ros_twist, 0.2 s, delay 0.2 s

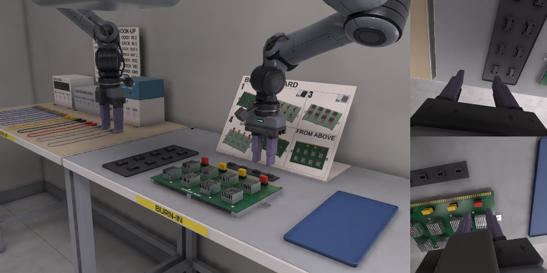R 373 -129 93, 1 0 -100, 3 -100 0, 32. L 239 371 123, 0 0 -100, 0 -100 0, 60. Base. Camera -408 -631 403, 71 65 -26, 68 -74 1

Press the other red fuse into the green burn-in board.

right_twist: {linear: {x: -0.134, y: -0.040, z: 0.103}, angular: {x: -0.02, y: 0.01, z: 0.46}}
right_gripper: {position: 0.083}
left_twist: {linear: {x: 0.000, y: 0.000, z: 0.000}, angular: {x: 0.00, y: 0.00, z: 0.00}}
left_gripper: {position: 0.060}
cmd_vel: {linear: {x: 0.000, y: 0.000}, angular: {z: 0.00}}
